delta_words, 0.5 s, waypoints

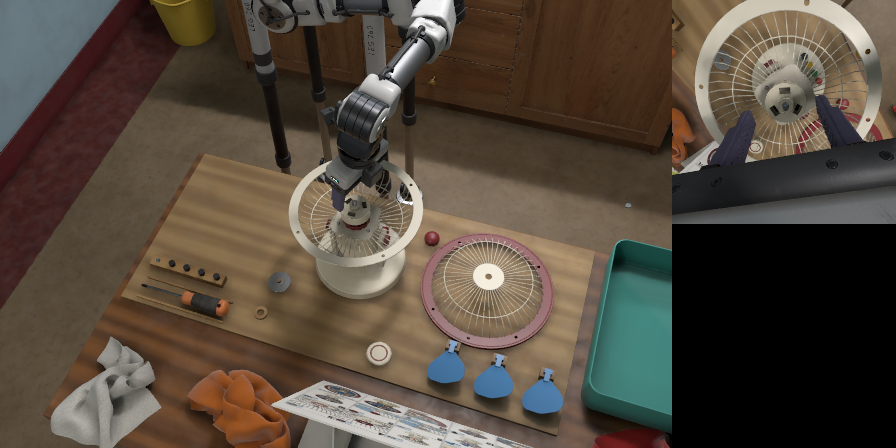R -56 1045 778, -13 99 11, 67 0 74, 68. Base. Camera 1297, -7 83 56, 100 8 0

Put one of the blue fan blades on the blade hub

R up 10 tipaway 0 B500500500
